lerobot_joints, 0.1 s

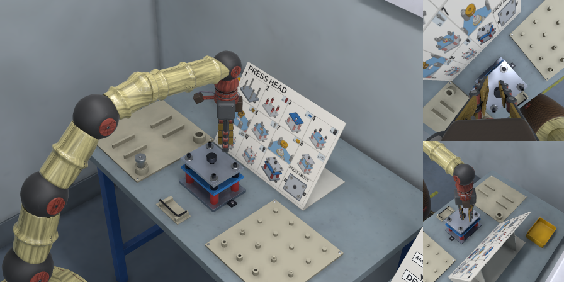R joints 12 23 14 63 0 80 40, 689 -141 167, -1 0 -100, -79 -61 0, 25. Torso joints 49. Base. Camera -514 -1050 1470, 59 47 -65, 62 -79 -1
{"j1.pos": 12.3, "j2.pos": 23.1, "j3.pos": 14.0, "j4.pos": 63.2, "j5.pos": 0.3, "j6.pos": 79.8, "j7.pos": 40.3, "grip.pos": 19, "t1.pos": 49.4, "forward.pos": 0.0, "left.pos": 0.0, "turn_left.pos": 0.0}

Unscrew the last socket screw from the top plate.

{"j1.pos": 13.1, "j2.pos": 22.6, "j3.pos": 14.2, "j4.pos": 63.7, "j5.pos": 0.0, "j6.pos": 79.2, "j7.pos": 65.4, "grip.pos": 19, "t1.pos": 49.4, "forward.pos": -0.2, "left.pos": -0.2, "turn_left.pos": 0.0}
